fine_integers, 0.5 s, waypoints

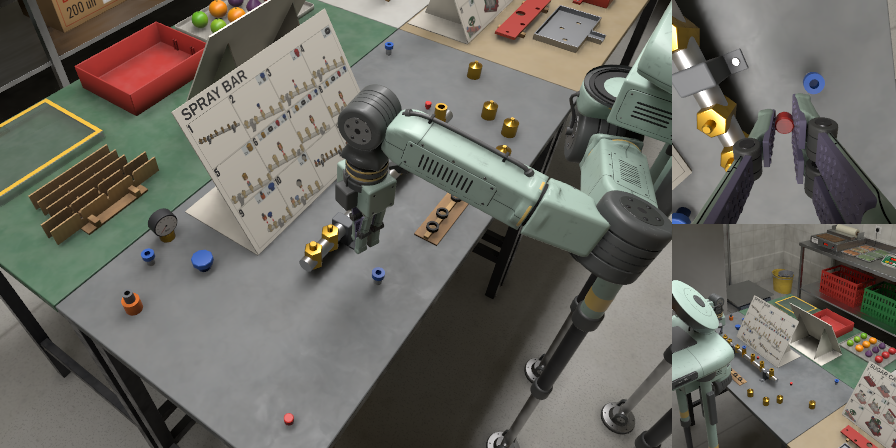R 487 397 106, 0 1 -100, -93 36 1, 13. Base. Camera 177 935 830, 37 -55 -75, -83 -56 0
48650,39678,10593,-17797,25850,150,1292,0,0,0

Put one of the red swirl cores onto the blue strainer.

54333,26559,15125,-19628,24624,-37,960,2,1,0
